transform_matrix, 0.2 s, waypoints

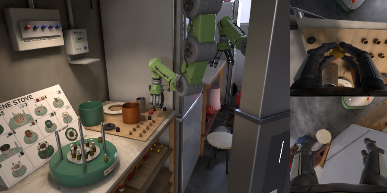R 466 -296 270, 0 0 -100, 0 100 0, 126, tips 18 -74 147, 18 74 147, -18 74 147, -18 -74 147. L 454 198 65, 1 0 -100, -65 76 0, 5, tips 20 9 145, 18 -13 145, -18 -14 146, -18 13 145. Base. Camera -591 726 542, 87 -37 -33, -41 -91 -4
right matrix: -1.000 0.000 -0.003 0.466 0.000 1.000 0.000 -0.296 0.003 0.000 -1.000 0.270; gripper: 0.126; thumb: 0.018 -0.074 0.147; index: 0.018 0.074 0.147; middle: -0.018 0.074 0.147; ring: -0.018 -0.074 0.147
left matrix: -0.757 -0.654 0.005 0.454 -0.654 0.757 0.002 0.198 -0.005 -0.002 -1.000 0.065; gripper: 0.005; thumb: 0.020 0.009 0.145; index: 0.018 -0.013 0.145; middle: -0.018 -0.014 0.146; ring: -0.018 0.013 0.145
base: 0.000 0.000 0.000

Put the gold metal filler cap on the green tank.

right matrix: -1.000 0.000 -0.002 0.465 0.000 1.000 -0.001 -0.296 0.002 -0.001 -1.000 0.270
left matrix: -0.658 -0.753 0.004 0.440 -0.753 0.658 0.003 0.214 -0.004 -0.001 -1.000 0.080; gripper: 0.000; thumb: 0.019 -0.004 0.139; index: 0.018 0.008 0.135; middle: -0.018 0.007 0.136; ring: -0.018 -0.008 0.136
